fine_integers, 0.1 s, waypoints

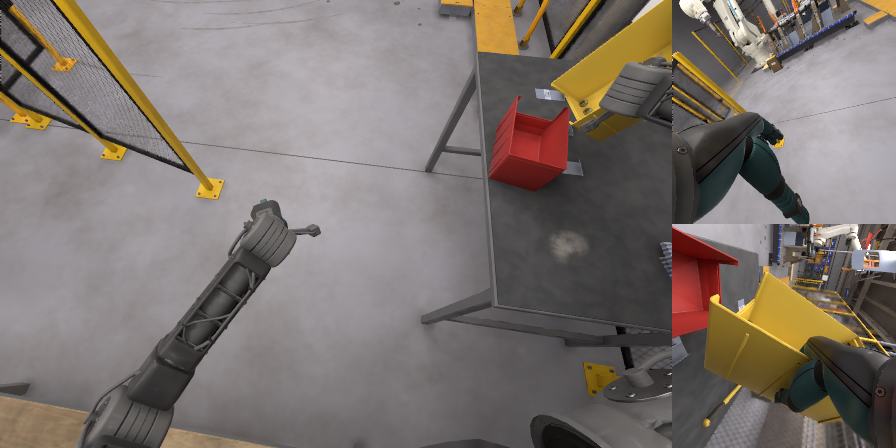R 404 -832 308, -41 -78 -47, 88 -48 2, 0, tips 14 37 124, 21 47 125, 4 50 123, -12 51 121. L 523 3 102, 0 0 -100, -100 0 0, 96, tips 15 12 123, 21 -106 124, 4 -106 125, -13 -107 122. Base. Camera 215 -23 752, 38 -16 -91, -38 -92 0
40368,-83243,30779,19926,11687,-11768,0,1406,3695,12418,2133,4732,12468,421,5007,12344,-1241,5143,12150,52269,251,10179,22212,-22209,-8,9600,1505,1197,12309,2111,-10564,12424,396,-10617,12530,-1255,-10690,12154,0,0,0

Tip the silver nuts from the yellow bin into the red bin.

39816,-83540,30875,19950,11605,-11707,0,2249,7994,9918,1776,2528,11263,496,4383,12027,-1057,4108,11589,52292,190,10210,22216,-22210,-5,9600,1504,1197,12309,2112,-10564,12424,395,-10617,12530,-1256,-10690,12154,-1,-1,73
